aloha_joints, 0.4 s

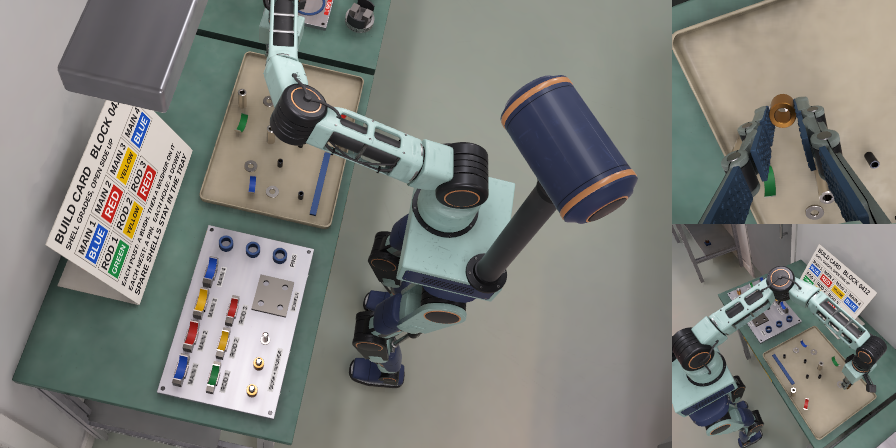R joints -8 73 -79 88 -107 -80 13, 490 -319 115, 1 0 -100, -100 1 -1, 23. Torso joints 429. Base. Camera 256 789 1641, 0 -43 -90, -97 -21 10
[-0.134, 1.276, -1.385, 1.536, -1.864, -1.398, 0.234, 0.17, 0.429, 0.000, 0.000, 0.000]

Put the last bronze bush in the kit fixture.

[-0.423, 1.249, -1.437, 1.807, -1.864, -1.371, 0.252, 0.00, 0.430, 0.000, 0.000, 0.000]
